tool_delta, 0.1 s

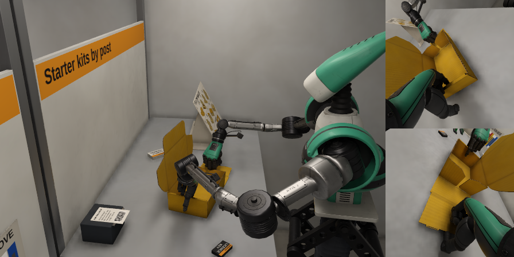R 110 814 1453, 4 100 7, -51 8 -86, 9, tips 16 15 107, 20 36 72, 6 43 74, -10 40 66, -22 39 59. L -17 751 1089, -19 98 -9, -24 -13 -96, 32, tips 15 -14 124, 15 -79 126, 6 -43 73, -10 -40 66, -22 -39 60. Base. Camera 809, 0 38 92, 100 0 0

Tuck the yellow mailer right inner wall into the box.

R501505496492501499498t501501499i499500500m500501500r500500500l500500499 L501501509499501500501t500500500i500501500m500499504r500500500l500500500 B500500500
